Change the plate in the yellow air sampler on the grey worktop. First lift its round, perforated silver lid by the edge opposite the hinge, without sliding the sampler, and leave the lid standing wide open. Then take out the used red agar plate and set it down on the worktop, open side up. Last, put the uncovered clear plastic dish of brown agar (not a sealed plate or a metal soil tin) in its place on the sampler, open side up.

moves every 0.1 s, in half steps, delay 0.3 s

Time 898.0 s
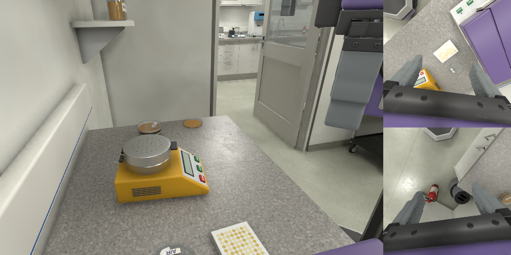C526 R589501485500600499448499414094e658474521 L543525312500600500449500414094e592470381

hold
L495506512500496500500
L483518529500492502500
L467536556500484504500
L452552578500478506500
L441564597498472508500e478516575
L433570607498470510500e478520583
L429572612501470514500e480522585
L429570612501470516500e486524581
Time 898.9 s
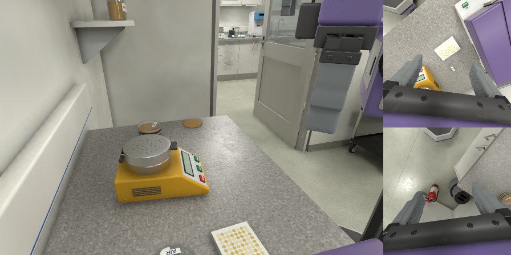C526 R589501485500600499448499414094e658474521 L540529316499600500453499411094e591470386

L429570612501470520500e492524578
L429568610501470522500e496526578
L429568612503470524500e500528576
L429568612503470526500e500530574
L429568612505470528500e504532572
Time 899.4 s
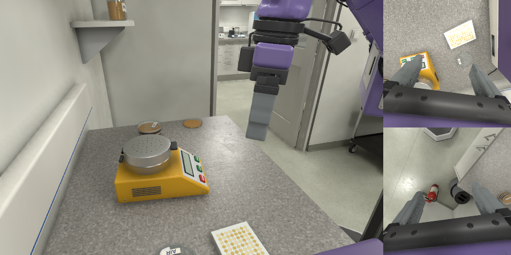C526 R589501485500600499448499415094e658474521 L525544340490599498475496403094e587474402

L427570610506470532500e503536570
L427570610506470534500
L429568610506472534500
L439558597506476532500
L450546579505480526500
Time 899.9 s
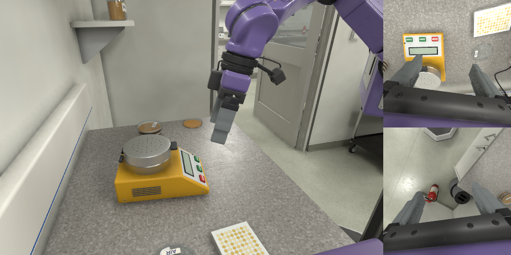C526 R589501485500600499448499415094e658474521 L510558362473596496497495400094e587481417

L466530550505488518500e501522528
L481514527
L493506510502498506500
hold
hold
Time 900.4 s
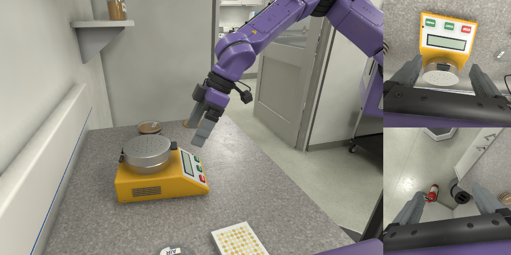C526 R589501485500600499448499415094e658474521 L499569379456590493513499401094e588487427

L500498500
hold
hold
hold
L500498500
hold
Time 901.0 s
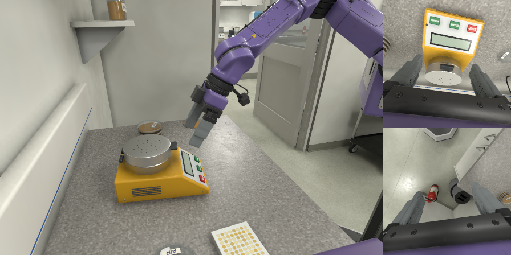C526 R589501485500600499448499415094e658474522 L498570381453588494515501401094e588488428

L500498500
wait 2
L498520496500500500460
L496544494500500500460
L490568493500502500460
L484574491500502500460
L474564491500502500460e461538484
L465542490500500500482
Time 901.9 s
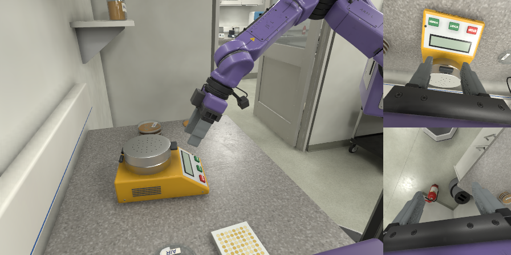C526 R589501485500600499448499415094e658474522 L497572380453588494515501401056e587489428

L466514494
L472488495
L482460497498500504500
L488440499498500506500
L484418497498500510500
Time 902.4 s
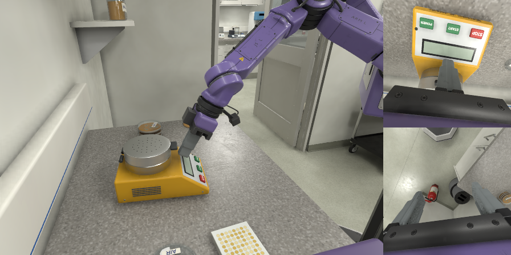C526 R589501485500600499448499415094e658474521 L491583379454588494514501401000e580495424

L474406495499500512500e518472499
L460400494499500514500e512480495
L448402493499500514500e504488490
L435410491499500514500e491496482
L425420490499500514500
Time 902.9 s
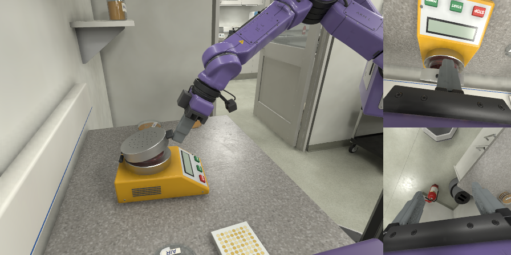C526 R589501485500600499448499415094e658474521 L488570378449586493514501401000e582492424

L415430488497500514500
L407444489497500514500
L399456487497500514500
L395468487499500516500
L397482487499500516500
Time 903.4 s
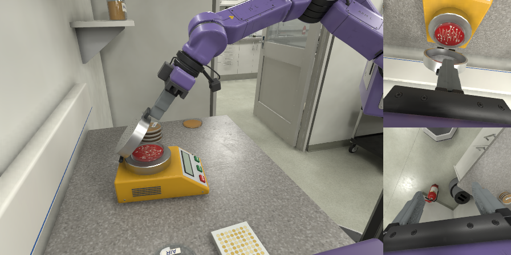C526 R589501485500600499448499415094e658474522 L474553376442581492514501401000e580491420

L405494487499500516500
L421504490499502514500
L440508493499502512500
L464508496
hold
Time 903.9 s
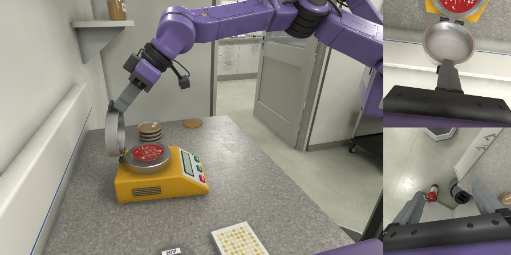C526 R589501485500600499448499415094e658474522 L454548373434575491514500401000e570499409

hold
hold
hold
L500500500
L502502500500500500540
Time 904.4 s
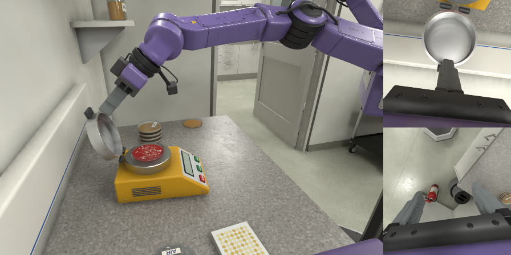C526 R589501485500600499448499415094e658474522 L448549373431572491513500401000e566505403

L518506501500502494540e507494514
L540516504499506488540e513480523
L565534511501512480540e519470529
L579556514503516474539e521468527
L581578514503520470500e513480517
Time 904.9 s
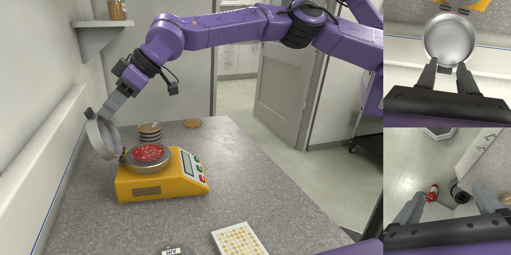C526 R589501485500600499448499415094e658474522 L449550373432573491513500401053e566505404

L573588512502520468500
L557584509501518470500
L538568506501514476500
L522542503501508484500
hold
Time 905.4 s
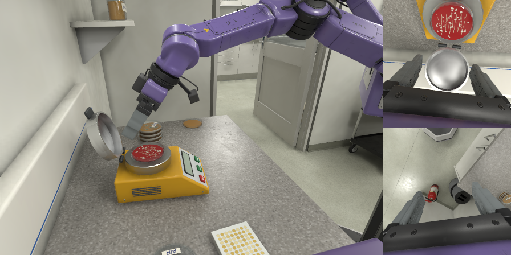C526 R589501485500600499448499415094e658474521 L463562375445584499502500400094e569500409

hold
hold
hold
hold
L500518500
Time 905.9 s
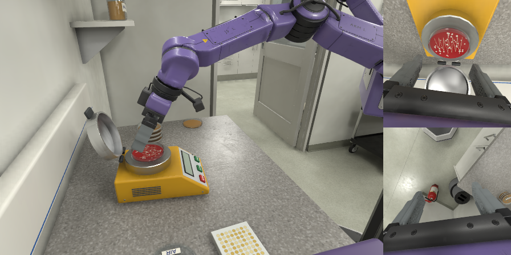C526 R589501485500600499448499415094e658474521 L467569376453588502497501400094e569502407

L500534500
L500546500
L500544500
L500532500
L500520500
hold
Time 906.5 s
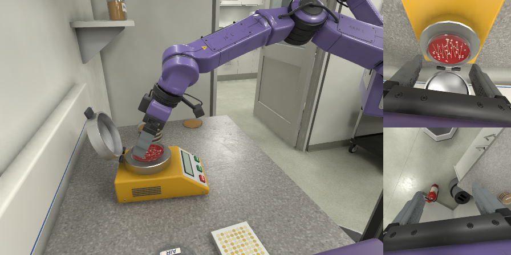C526 R589501485500600499448499415094e658474521 L467574376453588502497501400094e568503407

hold
hold
L500500500500500500495
hold
L500500502500500500495
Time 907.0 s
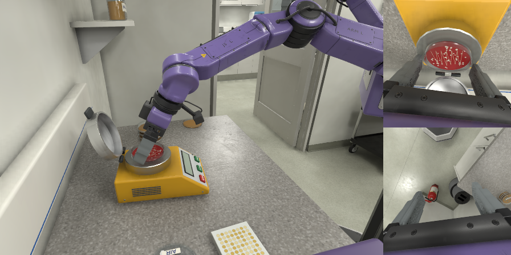C526 R589501485500600499448499415094e658474521 L467578376453588502497501400094e567505407

hold
L500500502500500500495
hold
hold
L500500500500500500505
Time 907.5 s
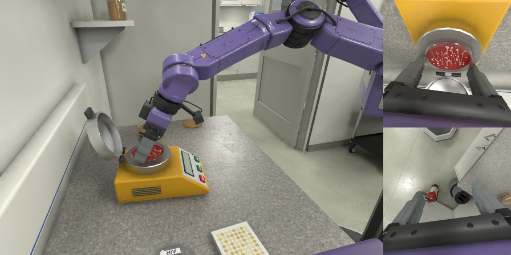C526 R589501485500600499448499415094e658474521 L467578376453588502497501400084e567505407

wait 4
L502502500
hold
hold
hold
L500502500
hold
hold
L507490516500506500500e507494514
L516478535500512500500
L530472571500524500500
L545474598500532500500
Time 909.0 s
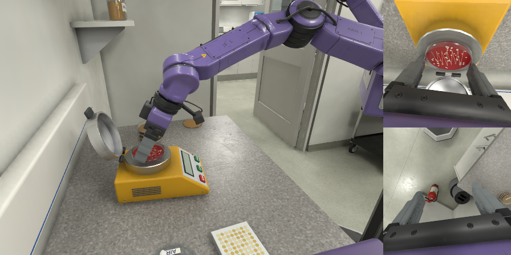C526 R589501485500600499448499415094e658474521 L467578376453588502497501400084e567505407

L554486621500538500500e545454558
L561498631500542500500e547462560
L561508633500544498500e545470558
L561518631500544498500e543476552
L561526631500544498500e540484546
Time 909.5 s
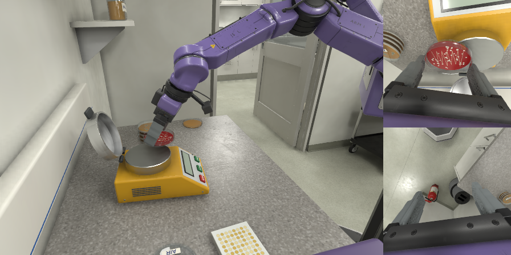C526 R589501485500600499448499415094e658474521 L474574392454588510479500402084e573498415

L560536629500544500500e536492542
L558548625500542500500e530500539
L556560617500540500500e520510535
L549578602500534498500e507522530
L540592580500528498500e495534522
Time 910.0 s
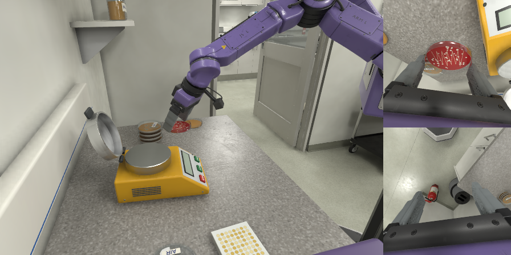C526 R589501485500600499448499415094e658474521 L485578418459588523451500413084e581494425

L527588555502518498500e487538515
L516574531502510500500
L507546514
hold
hold
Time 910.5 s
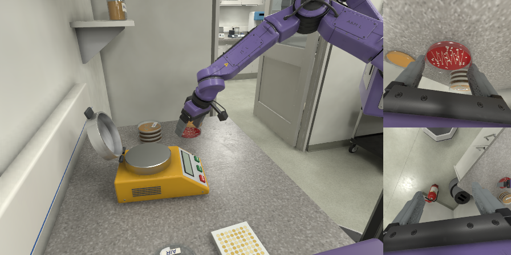C526 R589501485500600499448499415094e658474521 L493594436465589531434500425084e583498431

hold
hold
hold
L498516500
L498530500
L500532500
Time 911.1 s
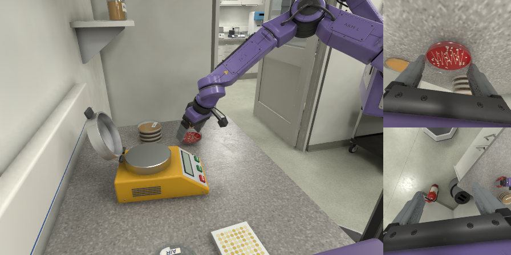C526 R589501485500600499448499415094e658474522 L494598437465588532433501426084e582501432

L500522500500500500514
hold
hold
hold
hold
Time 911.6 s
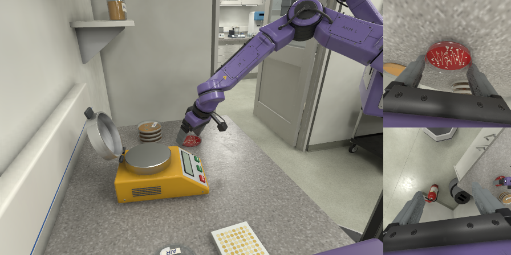C526 R589501485500600499448499415094e658474522 L494603437466588532433501425093e580503431

hold
L498482502
L498464506500502500500
L501450528500510500500
L505452554500520500500e519486511
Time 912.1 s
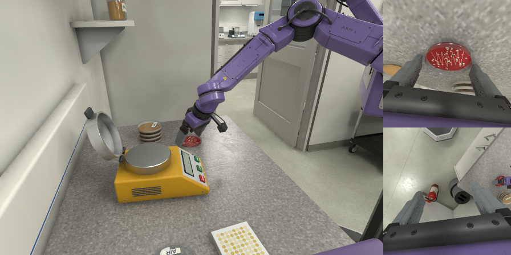C526 R589501485500600499448499415094e658474522 L494603437466588532433501426094e580504431

L506462586500532500500e512494507
L507472604500540500500e502502504
L508482616500544500500
L508488618500546500500
L512496618500546500500
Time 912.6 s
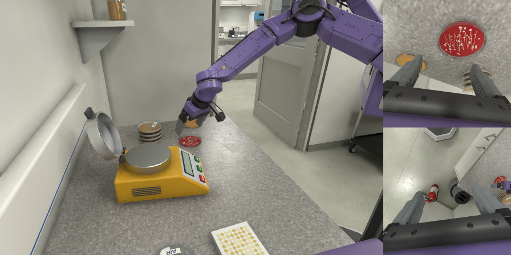C526 R589501485500600499448499415094e658474521 L494595444468588534427501431094e582501432

L514500615500544500500
L511506600502536500500
L508510578502528500500
L504510546502518500500
hold
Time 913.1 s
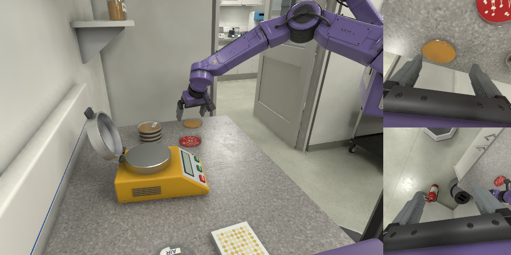C526 R589501485500600499448499415094e658474522 L496593467481589542410501457094e581505433

L500500506
hold
hold
hold
L502516498
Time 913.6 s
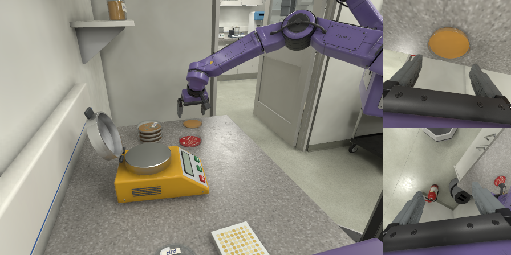C526 R589501485500600499448499415094e658474522 L497595477486588545405501469094e579510433

L504534496
L504546496e496526506
L502546498e496528504
L500532500
L500520500
hold
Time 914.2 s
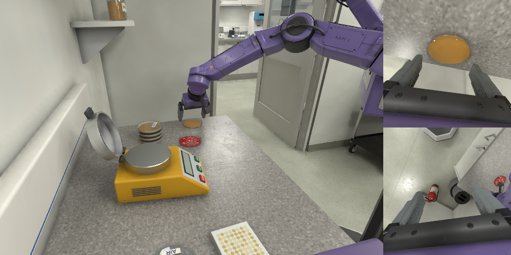C526 R589501485500600499448499415094e658474522 L497599477486588545405501469094e578512433

hold
L500500500
L500500500500500502495
hold
L500500500500500500495
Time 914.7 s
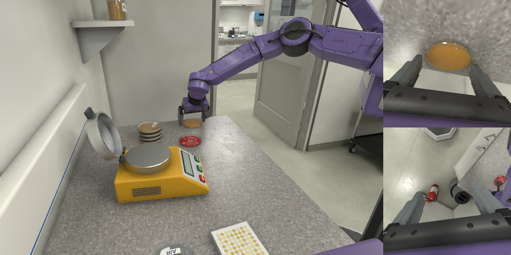C526 R589501485500600499448499415094e658474522 L497603477486588545405501469094e578515434

hold
L500500500500500500495
hold
hold
hold
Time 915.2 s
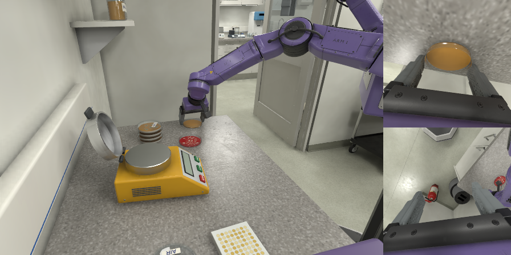C526 R589501485500600499448499415094e658474522 L497603477486588545405501469085e578515434

L495484482500496500500
L488468461500492500500
L476450425500484500500
L469440395500480500500
L462438374500476500500e494444464
L459438364500474500500e494450460
